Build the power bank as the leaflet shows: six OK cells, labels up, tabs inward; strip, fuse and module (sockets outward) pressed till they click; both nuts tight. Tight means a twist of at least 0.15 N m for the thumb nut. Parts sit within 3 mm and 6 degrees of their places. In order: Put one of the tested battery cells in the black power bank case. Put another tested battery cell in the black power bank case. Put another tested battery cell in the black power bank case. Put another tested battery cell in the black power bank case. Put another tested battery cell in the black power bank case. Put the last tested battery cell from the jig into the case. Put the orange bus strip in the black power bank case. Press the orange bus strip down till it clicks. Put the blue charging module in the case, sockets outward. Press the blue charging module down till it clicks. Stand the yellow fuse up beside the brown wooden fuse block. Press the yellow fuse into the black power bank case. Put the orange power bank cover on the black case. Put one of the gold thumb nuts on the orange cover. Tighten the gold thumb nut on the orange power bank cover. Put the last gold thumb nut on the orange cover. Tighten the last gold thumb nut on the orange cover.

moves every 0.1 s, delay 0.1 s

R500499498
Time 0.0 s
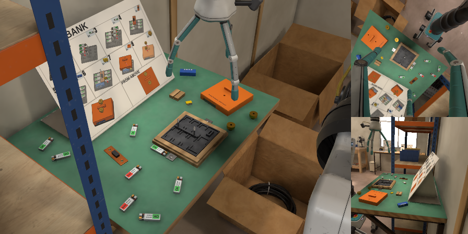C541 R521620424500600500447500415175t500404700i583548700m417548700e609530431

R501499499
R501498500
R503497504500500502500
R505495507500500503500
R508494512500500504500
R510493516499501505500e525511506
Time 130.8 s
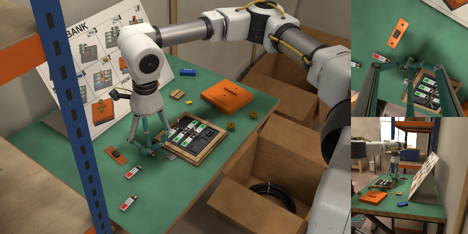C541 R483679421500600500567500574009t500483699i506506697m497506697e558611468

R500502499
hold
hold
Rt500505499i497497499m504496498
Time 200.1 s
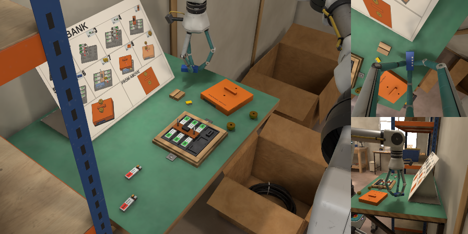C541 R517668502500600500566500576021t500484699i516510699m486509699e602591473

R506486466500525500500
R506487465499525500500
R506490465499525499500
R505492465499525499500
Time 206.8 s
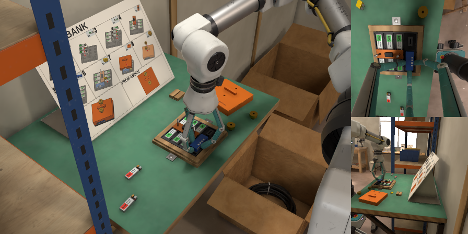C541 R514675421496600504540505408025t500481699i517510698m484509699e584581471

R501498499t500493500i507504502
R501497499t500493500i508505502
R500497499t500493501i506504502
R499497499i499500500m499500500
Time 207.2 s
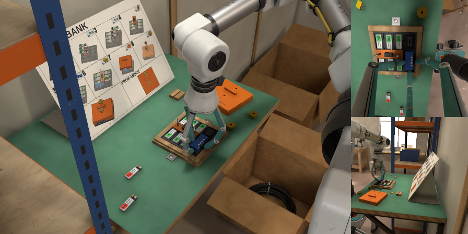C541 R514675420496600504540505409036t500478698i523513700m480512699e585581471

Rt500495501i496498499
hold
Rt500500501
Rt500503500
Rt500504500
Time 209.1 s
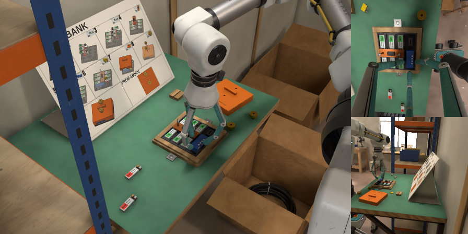C541 R514671421495600504540505409036t500476700i521513699m479512699e586580471

Rt500506499i496498500m504498500
R501499499500499499500t500506499
R501498500500498499500t500505500i496498500
R502498500500497499500t500504500i497498500m504498500
R502499501499495499500t500504500i497498500
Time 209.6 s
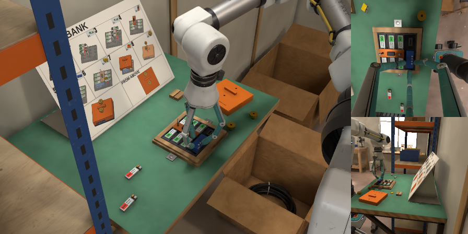C541 R514671421496600504541505409026t500482699i517510699m483510699e586580471

R502499502499494499500t500504500i497498500m503498500
R502499503498492498500t500504500i497498500m503498500
R503499504498492498500t500504500i497498500m503498500
R503499504498492498500t500504500i497498500m503498500
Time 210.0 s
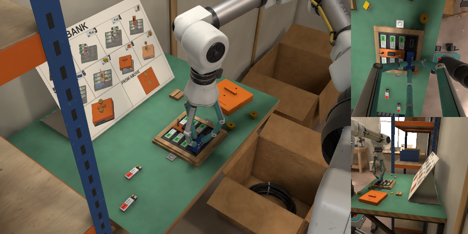C541 R515671422497600502546503411017t500487699i514508699m487508699e587581471

R503499503499492498500t500504500i497498500m503498500
R502499502499493499500t500504500i497498500m503498500
R502499501500494499500t500504500i497498500m504498500
R501499501500496499500t500504500i497498500
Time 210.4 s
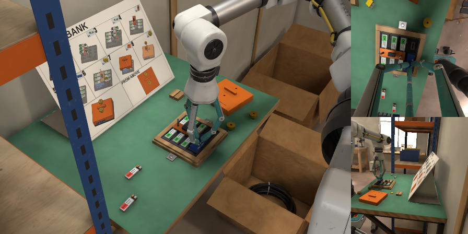C541 R516671423499600500555501416006t500493699i509505699m491505699e588582471

Rt500504500i496498500m504498500
Rm504498500
Rt500502500i496498500m504497500
Ri496497500m504497500
Rt500503499i498498499m503498499
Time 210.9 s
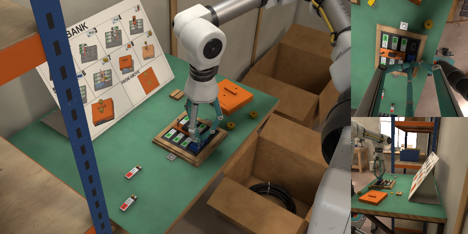C541 R516671423500600500557500418000t500495700i506504700m494504700e589582472

Rt500507498i494496497m507496497
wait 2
R501499499
Rm506495497
R501500499
R501501499
R500502498t500505498m506496497
R500503498
R500503499
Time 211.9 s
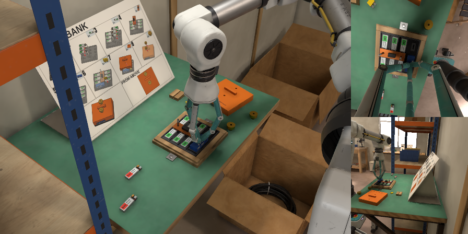C541 R516672424500600500557500418000t500496700i506504700m495504700e589583472

R500503499i494497498
R500503499
Rt500508496i490494495m511493495
R500504499t500512495i486491493m515490493
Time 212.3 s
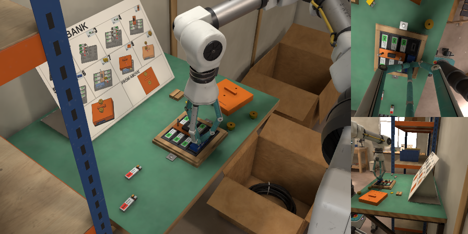C541 R516673424500600500557500418000t500496700i506504700m495504700e588583472

R500505499
R501505499i486491494
R501506499
R501507500
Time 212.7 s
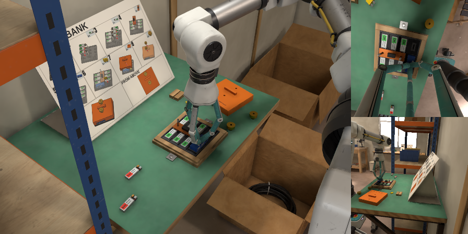C541 R516673423500600500557500418000t500497699i505504699m496504699e588583472

R501508500
R501509500
R501510500t500512496
hold
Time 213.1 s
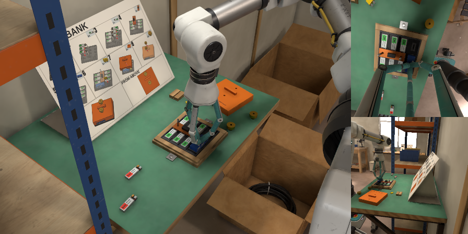C541 R516673423500600500557500418000t500497699i505504699m496504699e588583472

R501511500
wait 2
R502510500
hold
R501508500e501500500
R501506500
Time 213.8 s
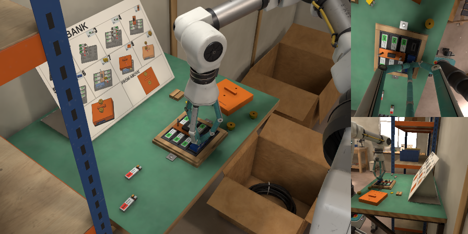C541 R516673423499600500557501418000t500497699i505504699m496504699e589584472

R501503499
R501500499
R501498499
R501497499
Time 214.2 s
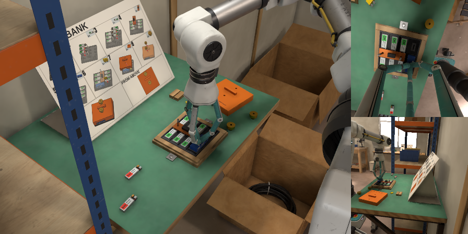C541 R516673423500600500557500418000t500497699i505504699m496504699e589583472

R501496499
R501496499
hold
hold
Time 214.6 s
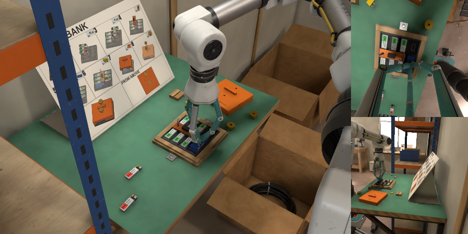C541 R516672424500600500557500418000t500497699i505504699m496504699e589582472

R500498498
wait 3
Rt500508497i491494496m510493496
R500499498500501500500t500501498i497497497m504497497
R500499498500502500500t500489500i507504500m493503500
R499500497500503500500t500481500i514508500m485508500
